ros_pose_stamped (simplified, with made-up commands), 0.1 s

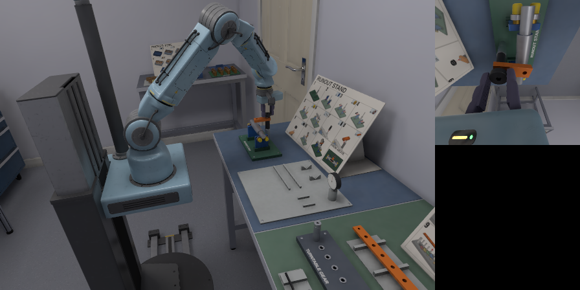R 544 188 150, 0 1 -100, -98 -18 0, 29. Base. Camera 165 -891 611, 13 88 -46, 98 -19 -8
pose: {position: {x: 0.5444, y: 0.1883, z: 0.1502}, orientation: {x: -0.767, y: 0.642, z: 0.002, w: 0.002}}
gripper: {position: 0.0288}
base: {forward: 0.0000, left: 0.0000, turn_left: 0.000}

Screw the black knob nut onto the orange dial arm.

pose: {position: {x: 0.5451, y: 0.1953, z: 0.1501}, orientation: {x: -0.588, y: 0.809, z: 0.001, w: 0.003}}
gripper: {position: 0.0180}
base: {forward: 0.0000, left: -0.0001, turn_left: 0.000}
